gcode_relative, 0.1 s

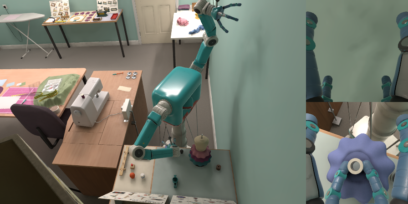R 83 -279 846, -52 46 -72, 85 19 -49, 79, tips 0 -73 123, 72 0 123, 0 19 125, -24 0 127. L 308 108 1800, 98 -14 -13, -6 -89 46, 126, tips 0 73 123, 73 0 123, 0 -73 123, -73 0 123. Base. Camera 644 -1058 2326, -47 54 -70, 82 57 -11

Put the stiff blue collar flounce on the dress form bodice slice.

T1 G91 G1 X-0.3 Y-0.3 Z7.4 A0.0 B0.0 C0.0 S64.5
